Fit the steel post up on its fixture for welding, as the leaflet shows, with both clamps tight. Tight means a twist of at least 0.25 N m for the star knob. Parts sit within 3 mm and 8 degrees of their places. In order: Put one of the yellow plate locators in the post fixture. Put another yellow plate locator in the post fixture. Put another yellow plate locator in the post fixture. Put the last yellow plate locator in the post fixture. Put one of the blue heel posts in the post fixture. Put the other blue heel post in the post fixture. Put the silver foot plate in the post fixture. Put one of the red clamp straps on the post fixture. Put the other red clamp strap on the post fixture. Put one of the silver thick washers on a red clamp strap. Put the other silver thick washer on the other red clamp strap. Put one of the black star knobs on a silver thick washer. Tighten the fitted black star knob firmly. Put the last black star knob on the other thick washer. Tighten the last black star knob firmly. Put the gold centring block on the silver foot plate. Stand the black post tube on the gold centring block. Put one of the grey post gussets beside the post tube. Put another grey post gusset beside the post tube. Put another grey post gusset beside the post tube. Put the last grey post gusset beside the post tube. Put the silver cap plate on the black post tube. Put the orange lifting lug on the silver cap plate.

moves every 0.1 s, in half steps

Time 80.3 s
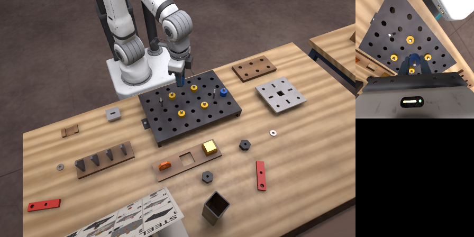C556 R493650392500600500535500594027e436557455

R393488446499506502500
R393504446499506502500
R401528449499506502500
R429556465499506502500
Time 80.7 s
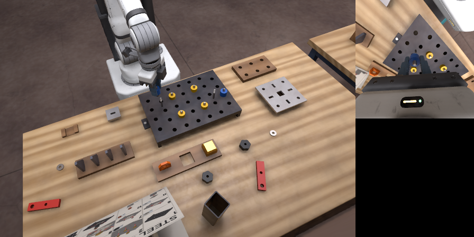C556 R471651381500600500539500592027e435557458

R461574481
R484564491499502502500
R495540496
R498520499
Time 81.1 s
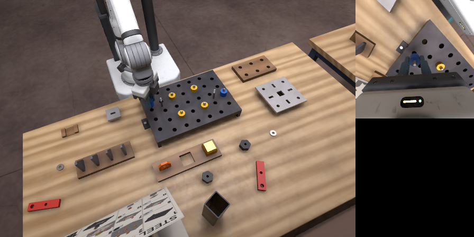C556 R466664379499600500541500591027e438557452

R500512500
R500506500
R499504502
hold
